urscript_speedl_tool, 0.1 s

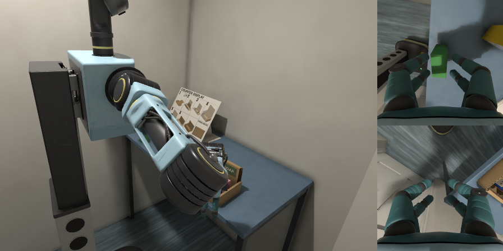R 108 561 595, 7 100 -2, 21 0 98, 28, tips 19 -22 131, 19 22 131, -19 22 131, -19 -22 131. L -240 588 1248, -6 100 -7, 69 9 72, 41, tips 19 29 131, 19 -28 131, -19 -29 131, -19 28 131. Base. Camera 1457, 2 39 92, 100 -6 0

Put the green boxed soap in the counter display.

speedl(in_tool([0.000, 0.000, 0.000, 0.00, 0.00, 0.00]), a=5) # right
rq_move(192) # right
set_thumb([0.000, 0.000, 0.000]) # right
set_index([0.000, 0.000, 0.000]) # right
set_middle([0.000, 0.000, 0.000]) # right
set_ring([0.000, 0.000, 0.000]) # right
speedl(in_tool([0.000, 0.000, 0.000, 0.00, 0.00, 0.00]), a=5) # left
rq_move(183) # left
set_thumb([0.000, 0.031, 0.010]) # left
set_index([0.000, -0.056, 0.020]) # left
set_middle([0.000, -0.054, 0.020]) # left
set_ring([0.000, 0.053, 0.020]) # left
set_base([0.000, 0.000, 0.00])
